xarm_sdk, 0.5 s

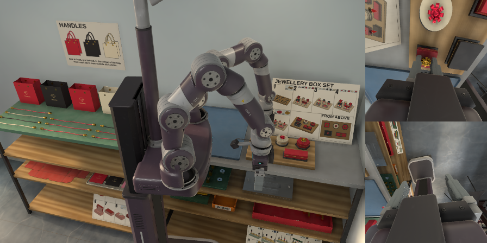R 330 -118 251, 0 0 -100, 0 -100 0, 94. L 383 397 68, 0 0 -100, -16 -99 0, 25. Base. Camera 245 -1033 1122, -15 81 -57, 99 15 -6
right.set_servo_cartesian([329.6, -117.5, 250.9, 179.9, 0.1, 0.0])
right.set_gripper_position(850)
left.set_servo_cartesian([382.6, 396.9, 68.4, 179.9, 0.0, -9.3])
left.set_gripper_position(228)
base.move(0.0, 0.0, 0.0)

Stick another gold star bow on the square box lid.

right.set_servo_cartesian([329.8, -117.6, 250.8, 180.0, 0.1, 0.0])
left.set_servo_cartesian([381.4, 397.9, 91.5, 180.1, 0.0, -9.3])
left.set_gripper_position(200)
